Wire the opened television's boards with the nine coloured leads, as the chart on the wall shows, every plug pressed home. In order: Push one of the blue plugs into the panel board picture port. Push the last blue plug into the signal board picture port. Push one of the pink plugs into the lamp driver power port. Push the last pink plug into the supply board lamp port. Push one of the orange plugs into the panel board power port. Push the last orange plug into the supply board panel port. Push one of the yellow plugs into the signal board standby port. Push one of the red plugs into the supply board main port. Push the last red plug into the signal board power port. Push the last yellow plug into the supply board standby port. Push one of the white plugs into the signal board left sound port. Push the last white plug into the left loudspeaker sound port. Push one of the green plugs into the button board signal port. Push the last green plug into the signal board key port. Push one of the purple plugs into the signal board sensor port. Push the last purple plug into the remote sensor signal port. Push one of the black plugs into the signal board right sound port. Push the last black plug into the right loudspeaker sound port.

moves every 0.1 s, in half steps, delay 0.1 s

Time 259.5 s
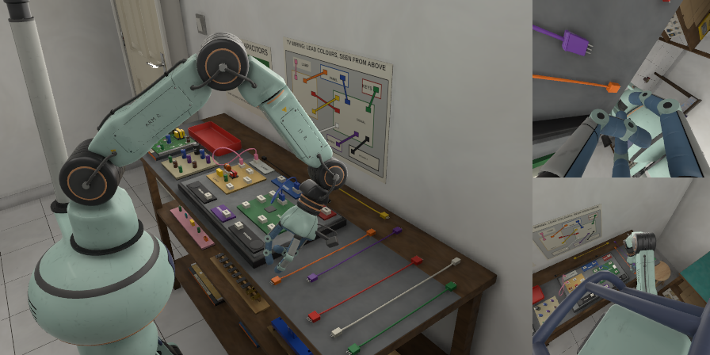C528 R492671462449580469431440459031t500529602i518511647m482510646e472551479

hold
R502520499500496500500
R503538498500492500500
R503540498500492500500
R502538499
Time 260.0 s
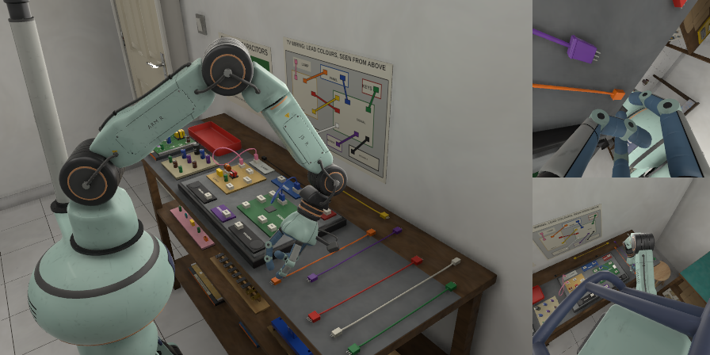C528 R492675462449580467433440457031t500529602i518511647m482510646e474554480

R500530500
R500518500
R500508500
hold
Ri500498500m499499501
Ri500497500m499498501
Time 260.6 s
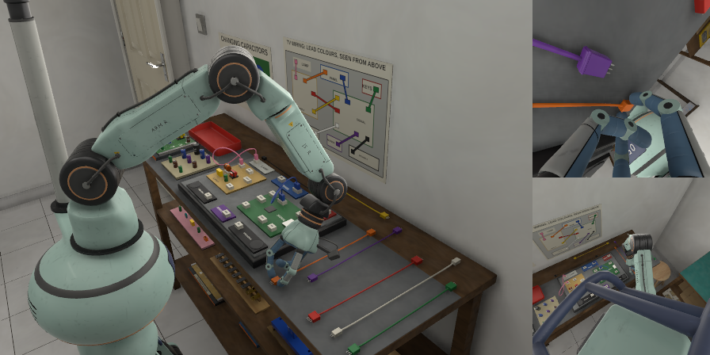C528 R493681462450580466434440456032t500529602i518512647m482511646e477558480

Ri495494501m505494501
Ri494494500
Rm505494501
Rm506493499
Rm506493499
Ri498497499
